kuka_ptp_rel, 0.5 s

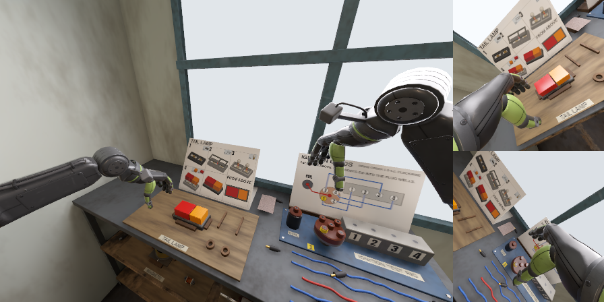R joints 89 49 -39 109 72 -115 45, 455 -262 344, 0 0 -100, 100 0 0, 96, tips 15 -12 123, 21 106 124, 4 106 125, -13 107 122, -28 104 102. L joints 100 56 -92 96 86 -59 16, 557 238 176, 0 0 -100, -90 45 0, 71, tips 15 -4 124, 21 -90 125, 4 -90 125, -12 -90 121, -27 -88 109. Torso joints 354. Base. Camera 115 -1 558, 91 -1 -41, -1 -100 0

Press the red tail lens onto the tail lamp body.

END
